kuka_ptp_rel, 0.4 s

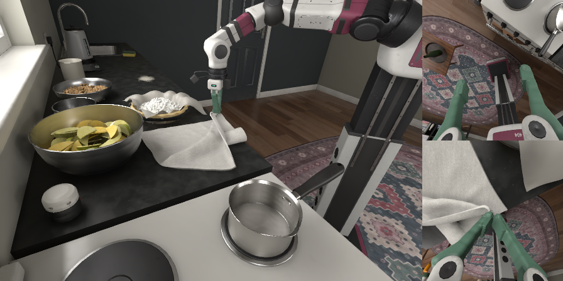R joints -45 89 59 -61 60 36, 154 -635 64, -3 4 -100, -100 0 3, 1. L joints 113 5 8 -156 115 -158, 527 -20 381, 0 0 -100, 0 -100 0, 100. Torso joints 850. Camera 906 -442 398, -82 -23 -52, -30 95 5

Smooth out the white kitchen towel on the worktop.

R: PTP_REL {A1 0.45, A2 -0.46, A3 0.20, A4 -1.16, A5 -0.20, A6 0.66}
R: GRIP(0.0)
L: PTP_REL {A1 -0.22, A2 0.00, A3 0.52, A4 0.01, A5 0.28, A6 0.12}
